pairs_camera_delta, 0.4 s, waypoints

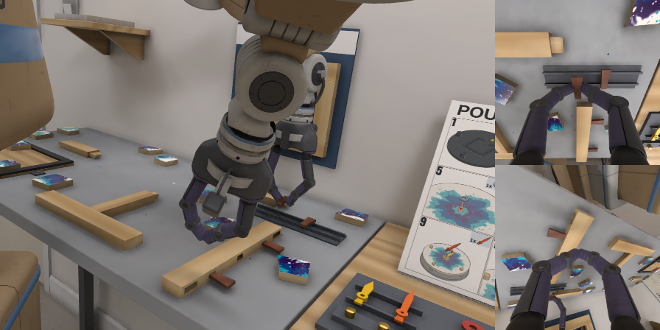R -53 90 502, -31 74 59, -90 -42 5, 0, tips 0 -4 144, 0 6 146. L 72 62 734, -10 96 27, 84 23 -49, 7, tips 0 12 145, 0 -12 146. Base. Camera 1125, 10 -95 -28

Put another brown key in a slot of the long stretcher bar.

R: position x=+0 y=+0 z=+0 thumb thumb_x=+0 thumb_y=+27 thumb_z=-18 index index_x=+0 index_y=-41 index_z=-31 | L: position x=-37 y=-19 z=-56 rotation rx=-1.0 ry=+8.6 rz=+2.5 grip=-7 thumb thumb_x=+0 thumb_y=-21 thumb_z=-11 index index_x=+0 index_y=+32 index_z=-19 | base forward=+0 left=+0 turn_left=+0.0
